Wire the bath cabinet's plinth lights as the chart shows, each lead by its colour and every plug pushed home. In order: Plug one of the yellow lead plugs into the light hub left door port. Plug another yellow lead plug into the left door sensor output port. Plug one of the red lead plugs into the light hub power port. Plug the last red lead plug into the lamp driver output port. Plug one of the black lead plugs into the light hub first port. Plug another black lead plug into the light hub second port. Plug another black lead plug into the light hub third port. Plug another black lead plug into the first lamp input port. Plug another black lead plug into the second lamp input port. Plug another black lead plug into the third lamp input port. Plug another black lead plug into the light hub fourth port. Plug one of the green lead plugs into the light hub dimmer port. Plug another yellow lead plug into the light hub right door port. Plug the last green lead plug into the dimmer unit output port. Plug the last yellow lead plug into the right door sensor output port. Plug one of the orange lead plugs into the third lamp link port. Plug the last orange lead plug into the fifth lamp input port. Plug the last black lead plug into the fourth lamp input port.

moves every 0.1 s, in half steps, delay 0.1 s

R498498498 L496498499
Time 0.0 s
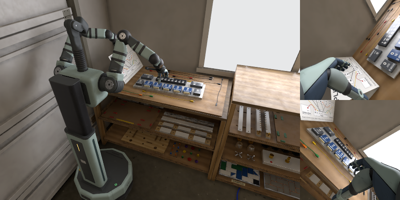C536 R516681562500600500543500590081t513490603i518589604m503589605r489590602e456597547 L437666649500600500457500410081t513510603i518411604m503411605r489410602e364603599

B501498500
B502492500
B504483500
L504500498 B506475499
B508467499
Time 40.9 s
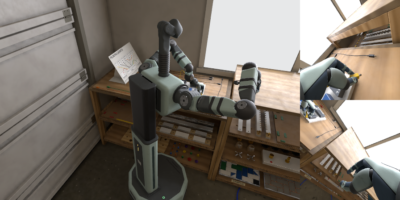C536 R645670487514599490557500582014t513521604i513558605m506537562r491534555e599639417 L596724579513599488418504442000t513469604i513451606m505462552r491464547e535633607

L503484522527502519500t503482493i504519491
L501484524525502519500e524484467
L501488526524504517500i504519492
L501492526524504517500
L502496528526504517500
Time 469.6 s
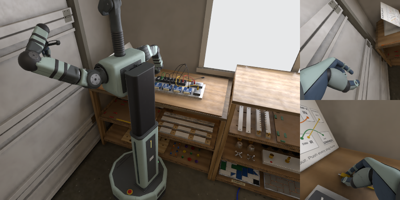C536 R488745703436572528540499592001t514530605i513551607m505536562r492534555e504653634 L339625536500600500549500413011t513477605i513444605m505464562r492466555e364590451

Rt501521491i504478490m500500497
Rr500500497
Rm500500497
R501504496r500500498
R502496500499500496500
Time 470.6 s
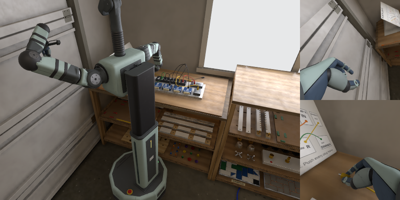C536 R490739707443575533542492591000t514530605i513549606m505537555r492534550e506648635 L339625536500600500549500413011t513477605i513444605m505464562r492466555e364590451

R515460538512506484500
R518466546514508482500m500501499r500501499
R521470554514508482500
R523470557514508482500
R525472555514508482500r500501499
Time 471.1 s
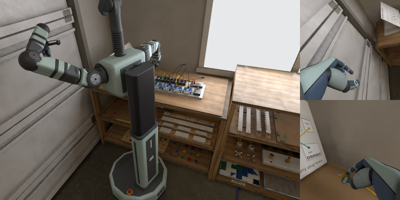C536 R496730720457578545545475586001t513530605i513550606m505537553r492535548e505644636 L339625536500600500549500413011t513477605i513444605m505464562r492466555e364590451

R520472548514506482500
R515472536514506482500
R507470523514508484500
R500466514511506489500
R493464509505504493500
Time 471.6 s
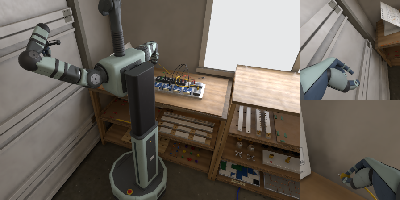C536 R500723731473578557545458579001t513530605i513550606m505538553r492536547e500646637 L339625536500600500549500413011t513477605i513444605m505464562r492466555e364590451

R485464508503502494500
R477462511503502496500
R469462512503502496500
R464460515503502496500
R456460518
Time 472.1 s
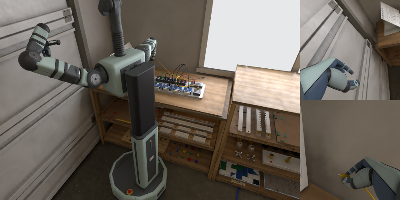C536 R495713735478577560544453577001t513530605i513550606m505538553r492536547e499639638 L339625536500600500549500413011t513477605i513444605m505464562r492466555e364590451

R450456520504502498500
R446456523503502496500
R441458524503502496500t502511496m500500499
R441458524503502496500
R444460521503502496500
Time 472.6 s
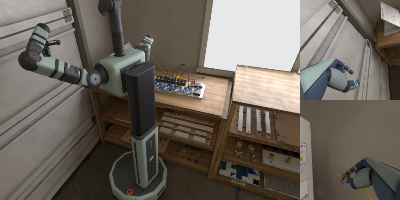C536 R481703742481576562544450575001t514530605i513550606m505538553r492536547e492635639 L339625536500600500549500413011t513477605i513444605m505464562r492466555e364590451

R456466516
R471476510502500498500
R484486504
R496494499
hold
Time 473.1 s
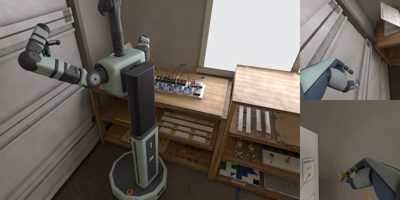C536 R472697746483576563543448574001t514530605i513550606m505538552r492536547e484635640 L339625536500600500549500413011t513477605i513444605m505464562r492466555e364590451

hold
hold
hold
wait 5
R504494487498500496500
R509490475493502491500
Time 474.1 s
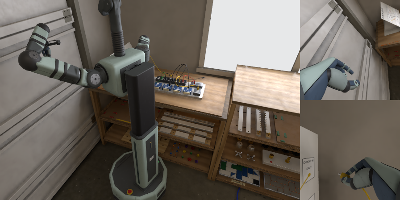C536 R472697746483576563543448574001t514530605i513550606m505538552r492536547e484635640 L339625536500600500549500413011t513477605i513444605m505464562r492466555e364590451

R516486464488502487500t500510497
R520484455486502484500
R523484447483502480500e535452493
R525486444481502478500t500511496i502488495
R523486443481502478500t500513495i502486494
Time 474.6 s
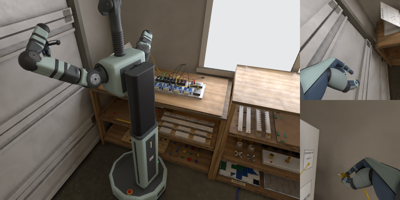C536 R476694736494583555537451579001t514530605i513549606m505538552r492536547e491624639 L339625536500600500549500413011t513477605i513444605m505464562r492466555e364590451

R523486443481502476500t501516495i503485494
R523490445481502476500t501518493i503483493
R525496444481504478500t502519492i503481492
R525498446481504478500t501517494i501483493
R525496446481504478500t502519493i501481492
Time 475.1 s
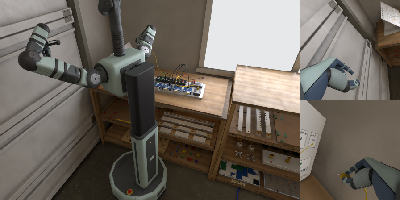C536 R484693720515591538529459587000t514531604i515549606m505538552r492536547e498613636 L339625536500600500549500413011t513477605i513444605m505464562r492466555e364589451

R525496444481502476500t503520492i503479491
R523498443481502476500t502519493i501481492
R527498440481502478500t505520492i499479490
R529500442483504480500
R531506442483504480500t505518493i503482492e502496498
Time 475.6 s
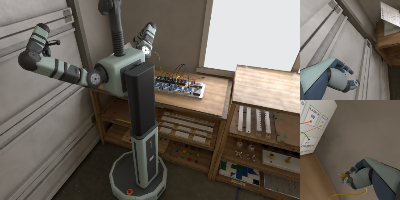C536 R491693705534591521524470592000t513531605i514549606m505538552r492536547e498608634 L339625536500600500549500413011t513477605i513444605m505464562r492466555e364589451

R531510440483502480500t503512496i502488496
R533516441484502482500t501510497i502490497
R535518441483502480500i501490497
R536522437483504480500e470494504
R534524437483504480500t499510496e460492503
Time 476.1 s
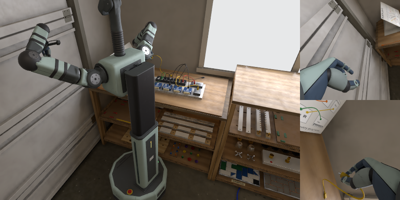C536 R499696690549587508521479595001t516530605i514550606m505538552r492536547e498608634 L339625536500600500549500413011t513477605i513444605m505464562r492466555e364590451

R529526442483502480500e450496506
R525528446483502480500
R522532451484502482500e447518511
R522538451484504482500e437524510
R520540455486502484500
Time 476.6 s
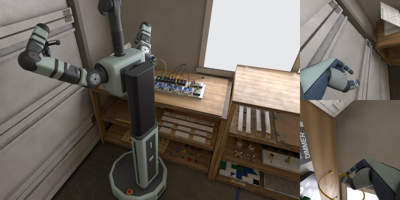C536 R507704675564577494520490597001t515530604i513550606m505538552r492536547e487609636 L339625536500600500549500413011t513477605i513444605m505464562r492466555e364590451

R519544459488502485500
R518550463491502489500
R518558467493502493500
R513558476495500495500
R506554483496500497500
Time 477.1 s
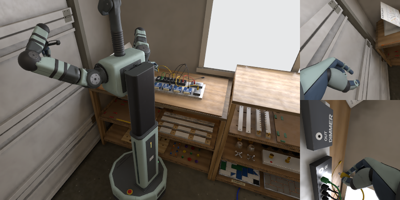C536 R512718664573567485522498598001t515530604i513550606m505538552r492536547e475624639 L339625536500600500549500413011t513477605i513444605m505464562r492466555e364590451

R503544490
R501532496
R500518498
hold
hold
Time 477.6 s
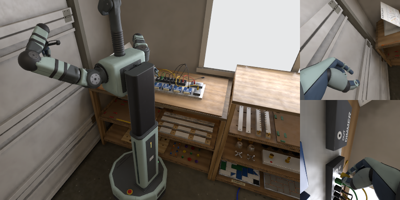C536 R512727662574566484522499598001t515530604i513550606m505538552r492536547e472631639 L339625536500600500549500413011t513477605i513444605m505464562r492466555e364590451

hold
hold
R502498500
hold
R502498500
Rt499509498i502488496
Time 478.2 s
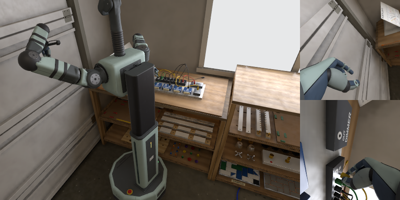C536 R512727662574566484522499598001t515530604i513550606m505538552r492536547e472631639 L339625536500600500549500413011t513477605i513444605m505464562r492466555e364590451

hold
hold
hold
Rt500511496i501490496
hold
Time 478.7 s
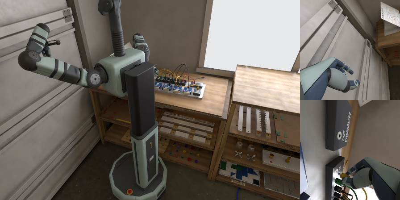C536 R512727663574566484522499598001t514529605i513549606m505538552r492536547e472631639 L339625536500600500549500413011t513477605i513444605m505464562r492466555e364590451

hold
hold
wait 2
R502502500500500498500
R500506500499500496500
R498506500499500494500
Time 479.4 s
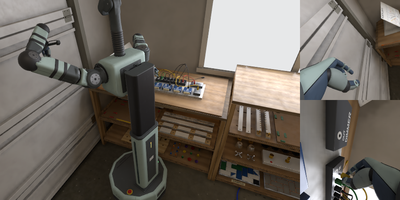C536 R513727663574565484522499598001t514530605i513549606m505538552r492536547e472631639 L339625536500600500549500413011t513477605i513444605m505464562r492466555e364590451

R498506500
R500506500500500498500
R500504500
R500504500
R502506500
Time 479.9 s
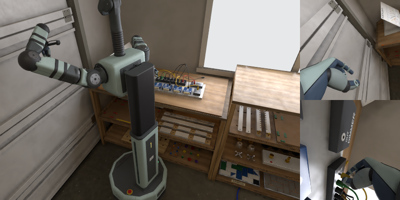C536 R512729663576563484522499598001t514530605i513549606m505538552r492536547e469634639 L339625536500600500549500413011t513477605i513444605m505464562r492466555e364590451

R502506498
R502504498
Rt502511497i502488496
Rt503513496i503486495
Rt503515495i503484494
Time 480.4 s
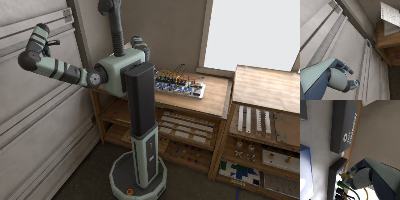C536 R512730663576563484522499598001t513530605i513550606m505538552r492536547e469636639 L339625536500600500549500413011t513477605i513444605m505464562r492466555e364590451

Rt503517494i503482493
R502502498t503518493i503480492
Rt504523490i504476489
Rt505531483i507469482m500500501
Rt505532482i507468481
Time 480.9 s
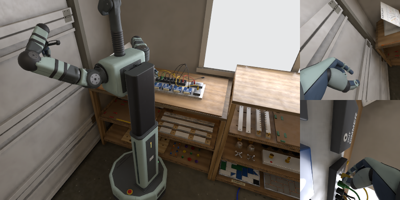C536 R512730663576563484522499598000t513531605i513549606m505538552r492536547e469636639 L339625536500600500549500413011t513477605i513444605m505464562r492466555e364590451

Rt505532483
hold
R504504498
R504506498
R502508498
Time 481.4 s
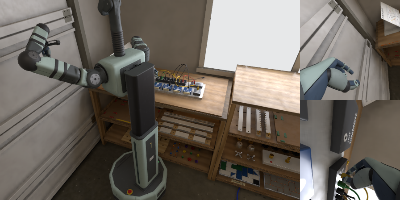C536 R512730663576563484522499598000t513531604i513549606m505537553r492536547e469636639 L339625536500600500549500413011t513477605i513444605m505464562r492466555e364590451

R501508496
R501510496
R501510496
hold
hold
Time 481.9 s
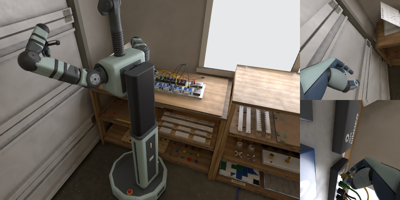C536 R512731663576563484521499598000t512532604i513549606m505538553r492536547e468637638 L339626536500600500549500413011t513477605i513444605m505464562r492466555e364590451

R503510496
R505512495
R503512496
R501510494
R501510494
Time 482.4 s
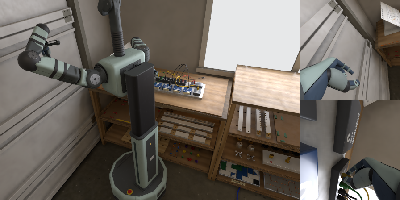C536 R512732663576563484521499598000t513532604i513549606m505538553r492536547e468638638 L339626536500600500549500413011t513477605i513444605m505464562r492466555e364590451

R501512494
hold
hold
Rt507530483
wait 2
R502506498
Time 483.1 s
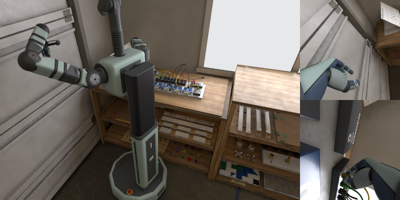C536 R512732663577562484521498598000t512533604i513550606m505538553r492536547e468639638 L339626536500600500549500413011t513477605i513444605m505464562r492466555e364590451

R502504500
R502500502
R502498502
hold
hold
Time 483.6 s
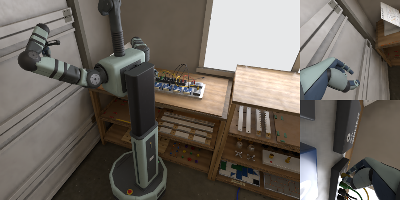C536 R512732663576563484522499598000t514531604i513549606m505538553r492536547e468637638 L339625536500600500549500413011t513477605i513444605m505464562r492466555e364590451

hold
Rt503517494i503482493
Rt499500500i500499500
Rt500499500i500501500
hold
Rt501500499i500501499
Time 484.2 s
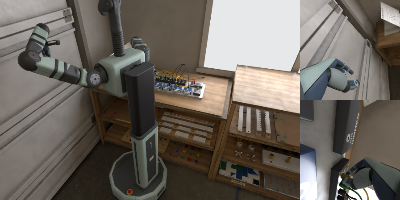C536 R512732663576563484522499598003t513529605i513551606m505538553r492536547e469637639 L339625536500600500549500413011t513477605i513444605m505464562r492466555e364590451

hold
Rt501496500i500505500
Rt500493500i499506500m500499504r500499504
Rr500498505
Rt499497500i500502500m500498504r500498506
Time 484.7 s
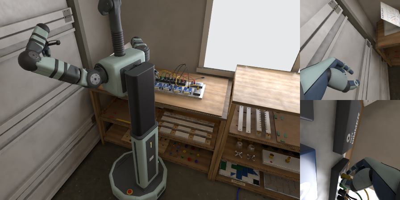C536 R512732663576563484522499598011t513523604i512556605m505537556r492535550e469637639 L339625536500600500549500413011t513477605i513444605m505464562r492466555e364590451

Rm500500505r500499505
Ri500499500
Rr500500502
Rm500500502
R496494501m500500502
R490486501
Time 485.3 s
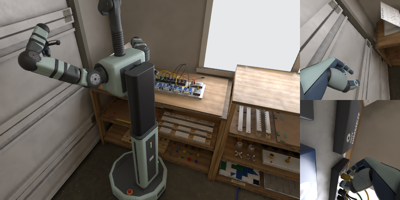C536 R512732663576563484522499598012t513522604i513556605m506536561r492534555e469637639 L339625536500600500549500413011t513477605i513444605m505464562r492466555e364590451

R482474500
R476466499
R470458502
R470454504e483458494
R470448504501502504500e483450492
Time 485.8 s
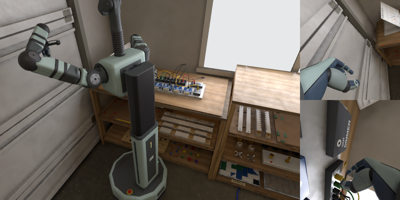C536 R506724664576563484521499598012t513522604i513556605m506536562r492534555e466629638 L339625536500600500549500413011t513477605i513444605m505464562r492466555e364590451

R470448500501504508500
R469448498501504508500
R473448497503506508500e492446487
R473446497503506508500e486442482
R471444496501506510500
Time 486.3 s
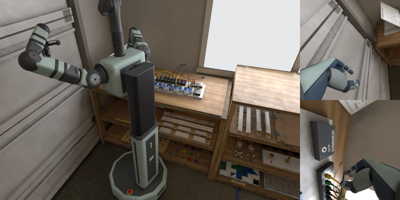C536 R499712665572568482525499597012t513522604i513556605m506536562r492534555e465616636 L339625536500600500549500413011t513477605i513444605m505464562r492466555e364590451

R475444493501504510500
R479446495503504508500
R485456494503504506500e494458481
R489466493501504504500
R493480495501502504500e490478487
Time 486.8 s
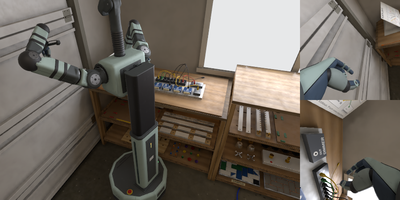C536 R492698664565573481529499596012t513522604i513556605m506536562r492534555e466602631 L339625536500600500549500413011t513477605i513444605m505464562r492466555e364590451

R498490498
hold
hold
hold
R502500498
hold
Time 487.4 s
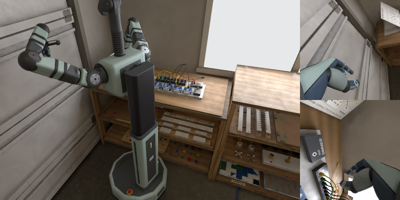C536 R491695663564574481529500596012t513522604i513556605m506536562r492534555e465598629 L339625536500600500549500413011t513477605i513444605m505464562r492466555e364590451

hold
R500500498
hold
R502500498
hold
R500498498
R489498491500502500500
R476494485500504502500
R463490477500508502500
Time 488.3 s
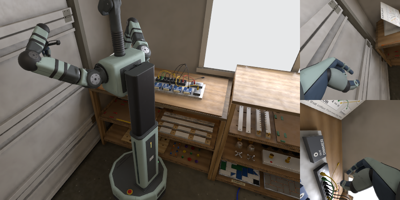C536 R489696662564575480530500595012t513522604i513556605m506536562r492534555e464599629 L339625536500600500549500413011t513477605i513444605m505464562r492466555e364590451

R450488470502510504500e450488474
R441488465502510504500
R437488464502510504500
R435486462501512506500
R439484463501512506500e458490467
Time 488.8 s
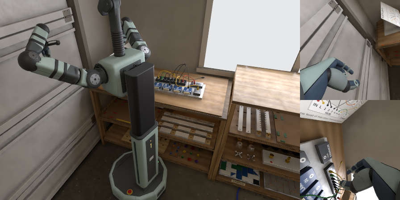C536 R474693654559577476539499592012t513522604i513556605m506536562r492534555e454596623 L339626536500600500549500413011t513477605i513444605m505464562r492466555e364590451

R439484463502510504500e451488460
R439484461502510504500
R441486465501510504500
R446488469501510504500
R457492475501508504500e468496472
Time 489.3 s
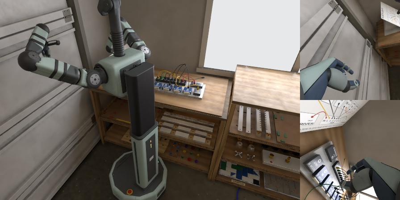C536 R457689644554580472547499588012t513522604i513556605m506536562r492534555e444593615 L339625536500600500549500413011t513477605i513444605m505464562r492466555e364590451

R469494482501506504500e470494468
R485496490
hold
hold
hold
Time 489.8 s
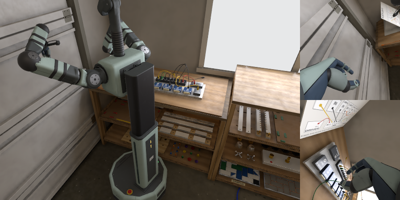C536 R450688641551581471550500586012t513522604i513556605m506536562r492534555e438592610 L339626536500600500549500413011t513477605i513444605m505464562r492466555e364590451

hold
hold
R504500501
hold
hold
hold
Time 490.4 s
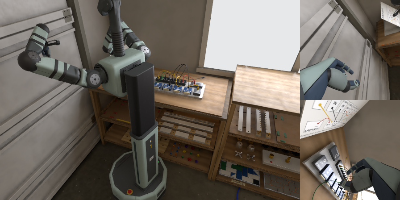C536 R451688641551581470550500586012t513522604i513556605m506536562r492534555e439592610 L339626536500600500549500413011t513477605i513444605m505464562r492466555e364590451

R508504497494498501500
R513512492488494502500
R519518490480490505500
R521522487474486505500
R523524487470484506500
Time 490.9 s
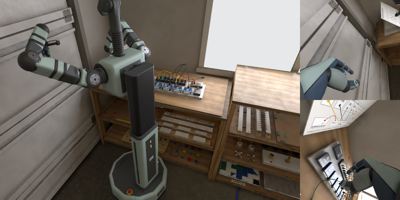C536 R453691640551578465545510589012t513522604i513556605m506536562r492534555e441592612 L339626536500600500549500413011t513477605i513444605m505464562r492466555e364590451

R525524487469484508500
R525524487469484508500
R525524487469484506500
R525524487469484506500
R527526487467484508500
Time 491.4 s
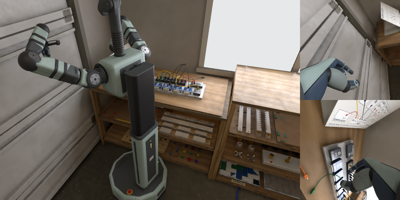C536 R459697636553569451530539587012t513522604i513556605m506536562r492534555e449592618 L339625536500600500549500413011t513477605i513444605m505464562r492466555e364590451

R524526485469482510500
R524524485471482512500
R524522483472482514500
R522522483472482516500
R522520485472482516500
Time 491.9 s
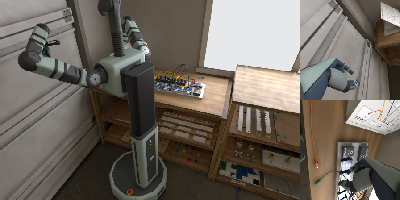C536 R465704631556559442511564576012t513522604i513556605m506536562r492534555e458594624 L339625536500600500549500413011t513477605i513444605m505464562r492466555e364590451

R522518485472482514500
R522518485472482514500
R520520485474482515500
R520520483474482517500
R522518481474482517500
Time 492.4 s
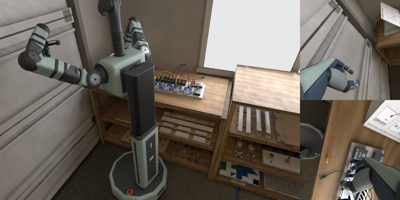C536 R470709627558552437489581557012t513522604i513556605m506536562r492534555e467598629 L339625536500600500549500413011t513477605i513444605m505464562r492466555e364590451

R522516481474480519500
R522516483476480521500
R520516483478482521500
R520516483478482521500
R520514483477482523500
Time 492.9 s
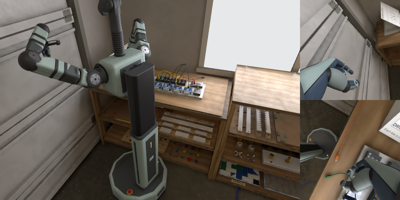C536 R476713623560549437465587534012t513522604i513556605m506536562r492534555e475601632 L339625536500600500549500413011t513477605i513444605m505464562r492466555e364590451

R520514485477482523500
R520516485479482523500e532524510
R522516483479480523500
R522516481481482525500
R522518481483482526500
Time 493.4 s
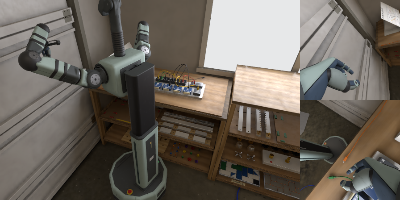C536 R481718618560549438440580506012t513522604i513556605m506536562r492534555e485608635 L339625536500600500549500413011t513477605i513444605m505464562r492466555e364590451

R522518483483482526500
R522514483485482528500
R522514483485482528500
R522514483485482528500
R522516481483482528500
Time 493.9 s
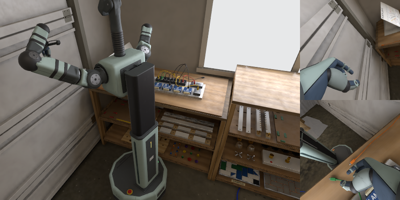C536 R486723615558555440424564486012t513522604i513556605m506536562r492534555e491612636 L339625536500600500549500413011t513477605i513444605m505464562r492466555e364590451

R520516479484484530500
R520516481488484530500
R520514481490484530500
R522514481492484531500
R522514479492484531500
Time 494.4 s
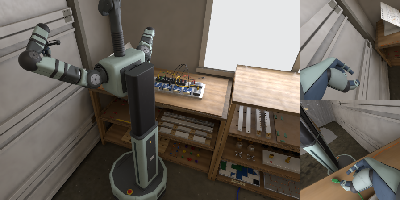C536 R491727610551563441414538466012t513522604i513556605m506536562r492534555e496619637 L339625536500600500549500413011t513477605i513444605m505464562r492466555e364590451

R521514477494484531500
R519512477494484533500
R516510480494486531500
R514510482493488527500
R512510486495490523500
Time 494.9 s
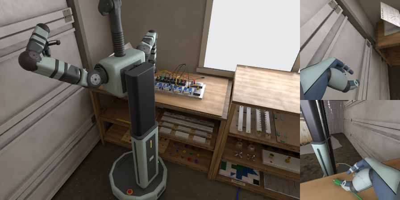C536 R496731605539573444413510453012t513522604i513556605m506536562r492534555e500625637 L339625536500600500549500413011t513477605i513444605m505464562r492466555e364590451

R511506489496492517500
R505502493499496508500
R501500496
hold
R502498498500500500500
